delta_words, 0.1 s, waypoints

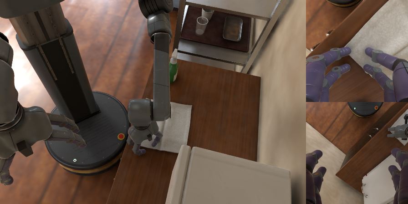R -240 580 201, 0 100 0, 86 0 51, 151, tips 22 -87 176, 22 87 176, -22 87 176, -22 -87 176. L 0 1002 393, 8 100 -3, 82 -5 56, 29, tips 22 26 176, 22 -22 175, -22 -25 176, -22 25 176. Camera 1024, 3 86 51, 100 -3 0

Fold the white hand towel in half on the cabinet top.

R right 1 near 1 L left 3 down 2 away 1 tipaway 0 open 5t500500500i500497500m500500500r500500500
